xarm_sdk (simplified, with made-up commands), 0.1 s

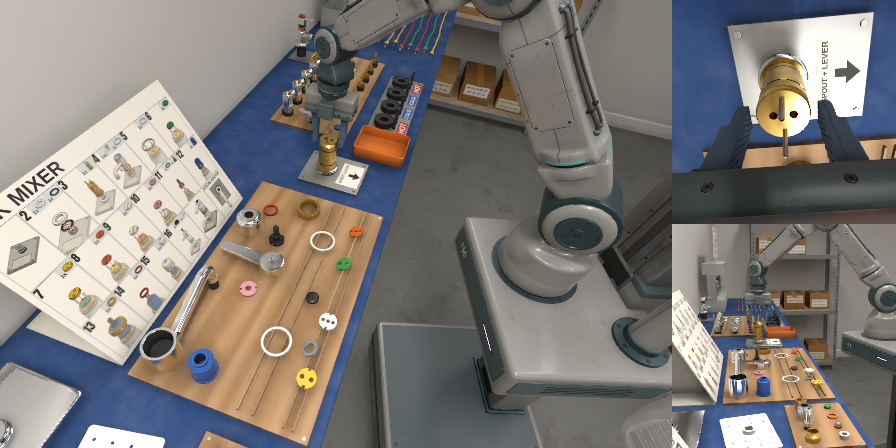R 476 -319 100, 0 1 -100, -95 30 0, 54. Camera 499 431 641, -6 -66 -75, -100 -1 9
arm.set_servo_cartesian([476.0, -318.8, 99.9, 179.8, 0.5, -107.7])
arm.set_gripper_position(415)

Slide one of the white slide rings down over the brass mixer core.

arm.set_servo_cartesian([476.2, -289.7, 126.7, 179.8, 4.2, -107.7])
arm.set_gripper_position(531)
